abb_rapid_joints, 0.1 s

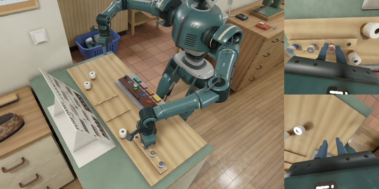R joints 78 67 -78 107 -94 92 89, 433 -331 141, 0 0 -100, -76 -64 0, 28. L joints 84 35 -100 57 -87 76 7, 593 299 54, 0 0 -100, -25 -97 0, 27. Torso joints 436. Base. Camera 910 639 873, -44 -53 -73, -80 59 5
T_ROB_R: MoveAbsJ [78.3,66.8,-77.9,106.8,-93.9,92.4,89.2], vmax, fine, tool0;
T_ROB_R: g_MoveTo 27.9;
T_ROB_L: MoveAbsJ [84.2,34.8,-99.9,56.8,-86.7,76.2,7.3], vmax, fine, tool0;
T_ROB_L: g_MoveTo 26.9;
Set_torso [436.5];
Set_base [0.0,0.0,0.0];

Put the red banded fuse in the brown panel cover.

T_ROB_L: g_MoveTo 7.6;
Set_base [-0.1,0.1,0.0];
